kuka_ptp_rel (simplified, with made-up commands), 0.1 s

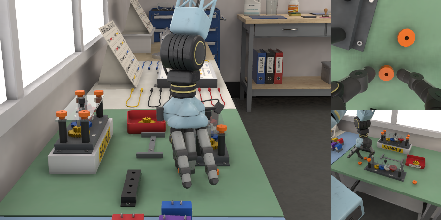R joints -2 53 35 114 -58 33 -44, 567 295 25, 0 0 -100, -54 84 0, 38, tips 0 -31 176, 30 125 157, 0 30 178, -30 124 157. Torso joints 566. Base. Camera 284 1317 462, 29 -92 -27, -95 -30 -1

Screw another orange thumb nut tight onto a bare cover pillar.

GRIP(29.7)
SET_thumb({thumb_x 0.0, thumb_y 2.6, thumb_z 0.0})
SET_middle({middle_x 0.0, middle_y -3.1, middle_z 0.0})
